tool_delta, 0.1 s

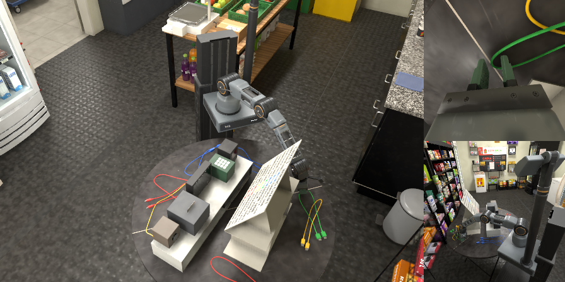R 500 1503 1112, 26 97 -2, -9 0 -100, 27. Base. Camera 1535, 1 72 70, 100 -1 0

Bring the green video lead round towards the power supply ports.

R499501504500500500500 B500500500
